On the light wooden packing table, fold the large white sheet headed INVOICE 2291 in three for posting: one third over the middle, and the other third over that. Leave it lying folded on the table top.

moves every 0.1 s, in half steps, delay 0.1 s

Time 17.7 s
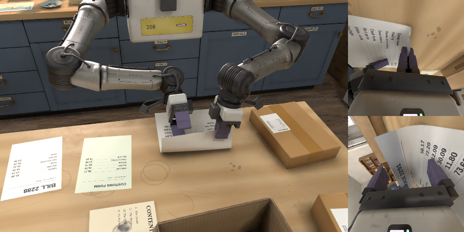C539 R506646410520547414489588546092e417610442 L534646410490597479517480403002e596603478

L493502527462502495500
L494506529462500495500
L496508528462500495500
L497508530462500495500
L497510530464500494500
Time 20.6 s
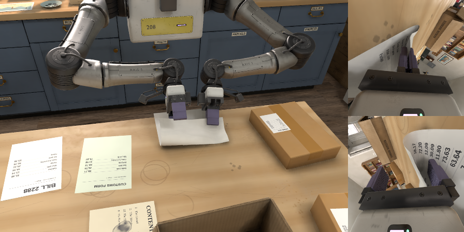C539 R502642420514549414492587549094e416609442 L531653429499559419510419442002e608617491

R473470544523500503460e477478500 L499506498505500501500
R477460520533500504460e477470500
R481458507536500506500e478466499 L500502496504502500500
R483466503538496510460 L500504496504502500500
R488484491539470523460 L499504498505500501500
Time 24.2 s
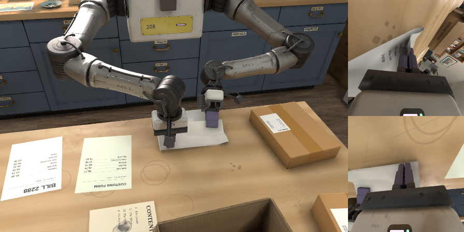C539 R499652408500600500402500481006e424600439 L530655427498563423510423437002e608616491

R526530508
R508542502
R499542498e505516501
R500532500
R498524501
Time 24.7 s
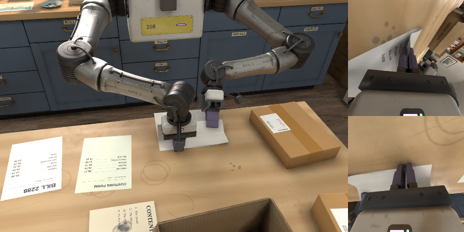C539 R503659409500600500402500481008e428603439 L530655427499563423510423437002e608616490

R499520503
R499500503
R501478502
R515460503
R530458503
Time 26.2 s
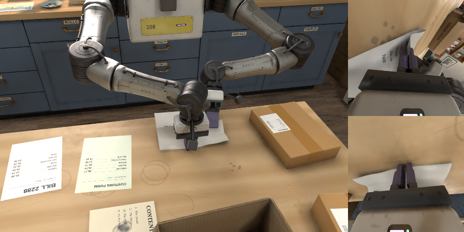C539 R512659410500600501402500481008e436603439 L530655427499563423510423437002e608616490

hold
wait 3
R498500501
R501476502
R516460504
R530460503
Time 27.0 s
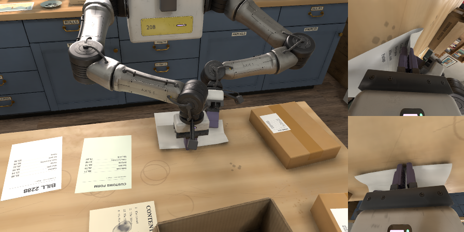C539 R512656411500600501402500481008e437601439 L530655428498563423510423437002e608616490

R541482506
R542504508
R527528507
R508544502
R498544501
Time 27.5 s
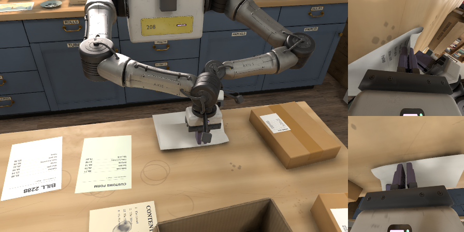C539 R521656412500600500402500481008e445603440 L531655428498563423510423437002e608616490

R497532499
R497524499
R497520499 L499500505501502502500
R497500499
R500478500 L499498503
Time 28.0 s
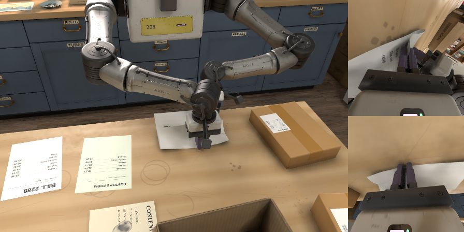C539 R521659412500600501402500481008e445604440 L531655427499564423510423436002e608616490

R514460504e512474497
R531460505e526470501
R541482506
R542506508
R526528505
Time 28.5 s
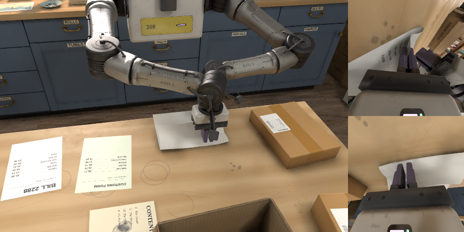C539 R527652413500600500402500481008e452600441 L531655427498564423510423437002e608616491

R508542502
R498542501
R497532499
R497524499
R497520499
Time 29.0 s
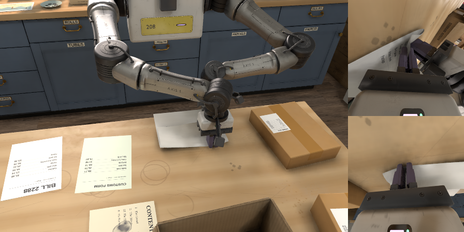C539 R530659414500600501402500481008e453604442 L531655427499564423510424436002e608616490

R498500501
R500478500
R515460503
R530458503
R541480506
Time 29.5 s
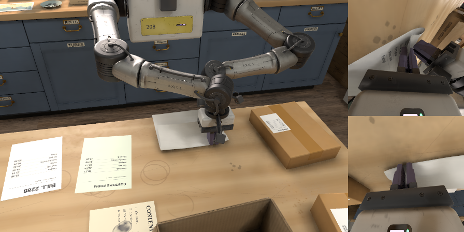C539 R532653414500600500402500481008e456601442 L530655428498564423510423436002e608616491

R542506508
R526530508
R508544502e513516506
R499542498
R499532498
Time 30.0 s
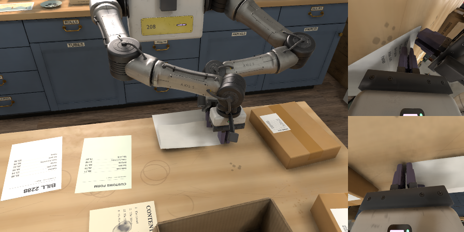C539 R538658416500600500402500481008e463603445 L531655428498564423510424436002e608616491

R500524500
R498524501
hold
hold
L498496504499500498514
L497494506
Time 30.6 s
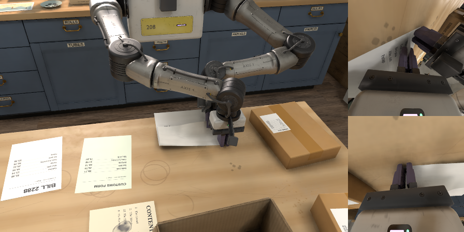C539 R539659415500600501402500481008e463604445 L531655427499564423510424436002e608616490

L496492509500498500500
L495490512
L498488517
L501486521
R498520501 L500480528
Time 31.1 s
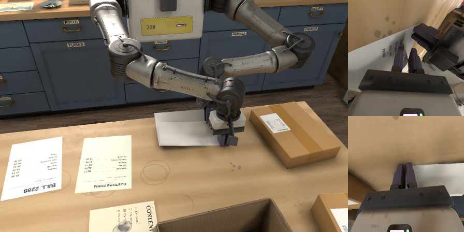C539 R539659415500600501402500481008e463603445 L530652431499564423511424436016e608616490

R498516501 L501474534
R499512503 L501468541
R497508499500502500500 L504464542503500501540
R487508487500518500500 L523464528512498500540
R476508470498534501500 L546464510524494497540
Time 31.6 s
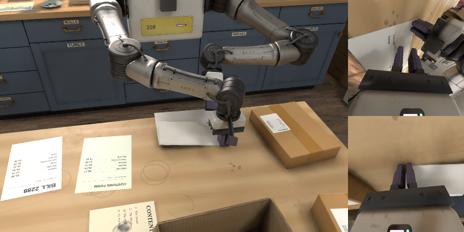C539 R538659414500600501401500486008e463604445 L532643440500567425511426434016e612611493

R463508457498548501500 L551462500528494497540
R453508451500556500500 L548464495528494497540e524446514
R442508453500562500500 L542470492530494496540
R437508456498568501500 L535476489531494498540
R427508459498572501500e444498487 L527484487531494498540
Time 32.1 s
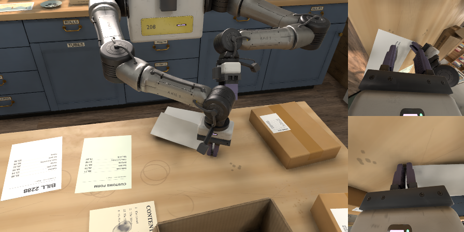C539 R526659403500600500407500538008e455604443 L545634439505584447514446417054e617599495

R420508466500576500500 L519490484528494497540
R413508475501580502500 L507496477526496501500
R410508485501584502500 L503500470524498502500
R413508498500586500500 L503502461523500503500
R416508510501586502500e409502500 L501504455522498506500
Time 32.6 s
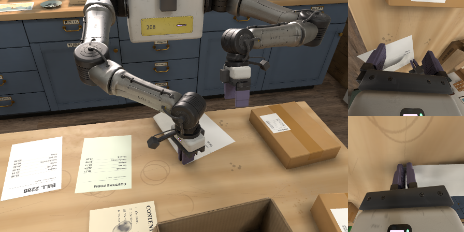C539 R505659397501600500458500591008e435605440 L548633431506595469517469407094e613595491

R421508523501586502500 L497504451522498506500
R429508533501586502500 L496504449523498503500
R441508542501586502500 L494504450523498503500
R453508551501584502500 L492504451523498503500
R468508556501582502500 L489504458521500504500
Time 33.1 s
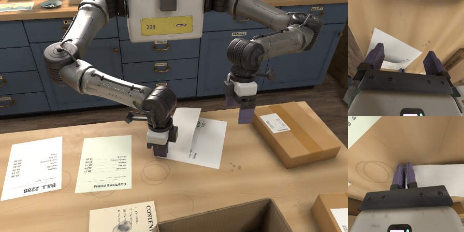C539 R488659405501600499535500594008e415606441 L547634417502600491519490402094e602595481

R480508556501578502500e464508510 L484504465519500505500
R493508555503574501500e478506506 L476506470513498502500
R503508552503570501500 L462510471
R511508547503564501500 L445518470
R518508543503560501500 L432524471e435502469
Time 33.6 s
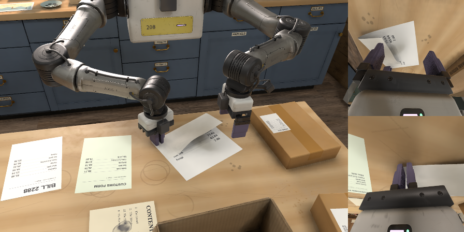C539 R487659418501600499586500551008e409608443 L538636408500600500520500402094e588596472

R521508536501552502500 L421528472
R522508529501542502500 L420526475
R515508521503526501500 L448518487
R506508510
hold
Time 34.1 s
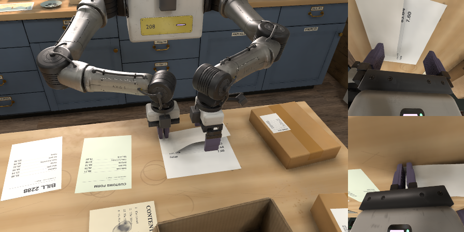C539 R491659423500600500598500522008e412610443 L523641402500600500520500402094e574597466

L503500501
hold
hold
hold
L505528485500502500500
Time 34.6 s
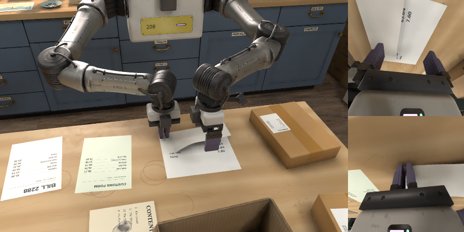C539 R491659423500600500598500522008e412610443 L523641402500600500520500402094e574597466

L509552467500504500500
L506560471
L503552482
L503546489502500499500
L502536492503500501500
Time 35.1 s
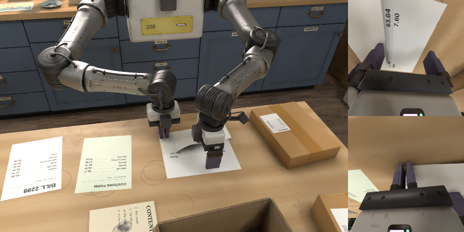C539 R491659423500600500598500522008e412610443 L524654396500600501518501402094e567604465

L501526495
R500504504500500500540 L501518497
R499488503500502500540 L500516500
R498470501502504499540 L501516502
R499458498500504500540
